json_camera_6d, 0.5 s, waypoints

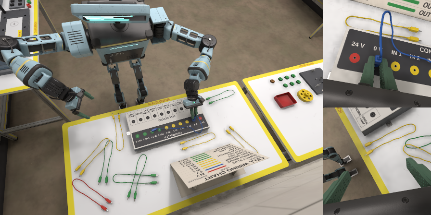R -392 -1 924, 41 42 81, 0 89 -46, 110. L 208 57 1085, 15 90 40, -95 25 -20, 12. Base. Camera 1056, 7 -46 -88
{"right": {"position": [-0.392, -0.001, 0.924], "rotation": [0.913, -0.193, -0.361, 0.004, 0.887, -0.463], "gripper": 0.110}, "left": {"position": [0.208, 0.057, 1.085], "rotation": [0.282, 0.347, -0.894, -0.947, 0.249, -0.202], "gripper": 0.012}, "base": [0.000, 0.000, 0.000]}

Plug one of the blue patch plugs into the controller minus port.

{"right": {"position": [-0.392, -0.001, 0.924], "rotation": [0.913, -0.193, -0.361, 0.004, 0.886, -0.463], "gripper": 0.110}, "left": {"position": [0.208, 0.059, 1.088], "rotation": [0.282, 0.351, -0.893, -0.948, 0.248, -0.202], "gripper": 0.000}, "base": [0.000, 0.000, 0.000]}
